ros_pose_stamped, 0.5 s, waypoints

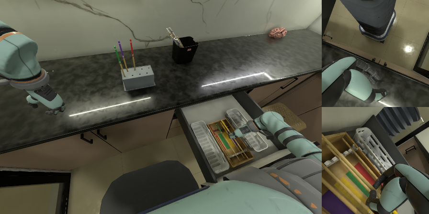R 225 -526 54, 9 0 -100, -1 100 0, 0, tips 15 30 90, 16 46 91, 6 36 58. L 430 267 378, 22 74 -63, 24 59 77, 21, tips 13 -23 104, 17 -56 106, 3 -56 105. Base. Camera 162 -24 682, 50 -19 -84, -28 -96 5
right_pose: {position: {x: 0.2254, y: -0.5261, z: 0.0544}, orientation: {x: -0.007, y: 0.999, z: 0.001, w: 0.043}}
right_gripper: {position: 0.0000}
right_thumb: {thumb_x: 0.0148, thumb_y: 0.0298, thumb_z: 0.0904}
right_index: {index_x: 0.0156, index_y: 0.0458, index_z: 0.0915}
right_middle: {middle_x: 0.0055, middle_y: 0.0365, middle_z: 0.0579}
left_pose: {position: {x: 0.4298, y: 0.2672, z: 0.3780}, orientation: {x: 0.160, y: 0.889, z: 0.426, w: 0.048}}
left_gripper: {position: 0.0210}
left_thumb: {thumb_x: 0.0126, thumb_y: -0.0226, thumb_z: 0.1043}
left_index: {index_x: 0.0175, index_y: -0.0561, index_z: 0.1056}
left_middle: {middle_x: 0.0031, middle_y: -0.0562, middle_z: 0.1054}
base: {forward: 0.0000, left: 0.0000, turn_left: 0.000}

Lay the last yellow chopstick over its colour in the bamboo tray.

right_pose: {position: {x: 0.2251, y: -0.5245, z: 0.0428}, orientation: {x: -0.001, y: 0.999, z: -0.002, w: 0.044}}
right_thumb: {thumb_x: 0.0154, thumb_y: 0.0317, thumb_z: 0.0894}
right_index: {index_x: 0.0163, index_y: 0.0437, index_z: 0.0900}
right_middle: {middle_x: 0.0055, middle_y: 0.0366, middle_z: 0.0573}
left_pose: {position: {x: 0.4296, y: 0.2675, z: 0.3780}, orientation: {x: 0.160, y: 0.889, z: 0.426, w: 0.048}}
left_thumb: {thumb_x: 0.0126, thumb_y: -0.0227, thumb_z: 0.1043}
left_index: {index_x: 0.0175, index_y: -0.0562, index_z: 0.1056}
left_middle: {middle_x: 0.0031, middle_y: -0.0561, middle_z: 0.1054}
base: {forward: -0.0001, left: -0.0001, turn_left: 0.000}
